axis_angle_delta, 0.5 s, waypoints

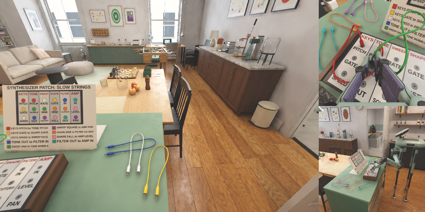R 470 636 97, 62 38 -69, 51 -86 0, 11. Base. Head -1 31. Camera 246 -2 489, 86 -2 -51, -2 -100 0

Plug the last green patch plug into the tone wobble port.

position: -0.2 -0.1 -1.4; rotation: -0.69 0.73 0.05 0.8; gripper: 0.0
base: 0.0 0.0 0.0
